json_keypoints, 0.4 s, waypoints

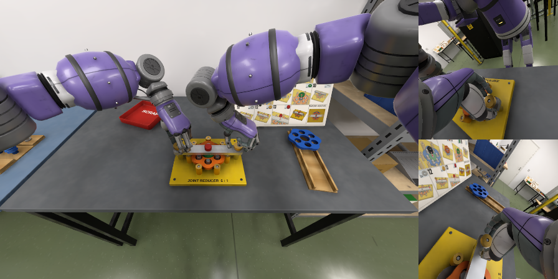R 488 -95 81, 0 0 -100, -11 -99 0, 37, tips 15 20 124, 24 73 125, 7 72 125, -10 40 66. L 489 100 82, 0 0 -100, 72 69 0, 37, tips 15 -21 124, 24 -73 125, 6 -73 125, -10 -41 66. Base. Head 0 45. Camera 182 0 414, 71 0 -71, 0 -100 0
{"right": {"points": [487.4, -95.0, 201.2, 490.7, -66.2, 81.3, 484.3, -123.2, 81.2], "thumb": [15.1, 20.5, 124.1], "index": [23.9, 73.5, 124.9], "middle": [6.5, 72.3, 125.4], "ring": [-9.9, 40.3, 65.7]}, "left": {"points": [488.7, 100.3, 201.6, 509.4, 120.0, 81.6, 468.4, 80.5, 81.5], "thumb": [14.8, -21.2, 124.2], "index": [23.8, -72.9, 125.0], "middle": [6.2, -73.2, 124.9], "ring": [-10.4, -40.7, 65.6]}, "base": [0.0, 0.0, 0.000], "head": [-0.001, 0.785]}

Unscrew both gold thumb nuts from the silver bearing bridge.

{"right": {"points": [487.8, -96.1, 201.2, 490.0, -75.0, 81.2, 485.5, -116.6, 81.1], "thumb": [15.5, 29.4, 123.0], "index": [23.8, 63.2, 124.9], "middle": [6.5, 60.9, 124.2], "ring": [-9.9, 40.5, 65.4]}, "left": {"points": [488.9, 100.6, 200.8, 498.6, 109.8, 80.8, 479.6, 91.4, 80.8], "thumb": [19.9, -64.5, 105.9], "index": [21.3, -50.5, 118.6], "middle": [5.2, -51.7, 117.4], "ring": [-10.4, -40.7, 62.7]}, "base": [0.2, -0.1, 0.000], "head": [0.001, 0.784]}
